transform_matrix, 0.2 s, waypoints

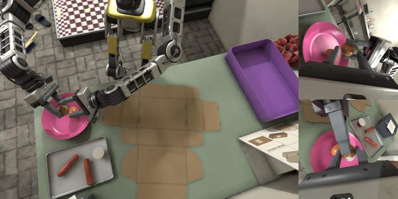R 615 -137 888, 41 57 -71, 84 8 54, 43. L 608 -116 897, 30 -89 -34, -46 -45 77, 56. Base. Camera 743 203 1498, -35 -1 -94, -15 99 4
right matrix: -0.361 0.838 0.410 0.615 0.820 0.075 0.568 -0.137 0.445 0.541 -0.714 0.888; gripper: 0.043
left matrix: 0.840 -0.456 0.296 0.608 0.071 -0.448 -0.891 -0.116 0.538 0.769 -0.343 0.897; gripper: 0.056
base: 0.000 0.000 0.000

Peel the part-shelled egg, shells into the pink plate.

right matrix: -0.361 0.837 0.410 0.616 0.820 0.075 0.568 -0.138 0.445 0.541 -0.714 0.888; gripper: 0.038
left matrix: 0.839 -0.452 0.303 0.614 0.078 -0.451 -0.889 -0.132 0.539 0.769 -0.343 0.891
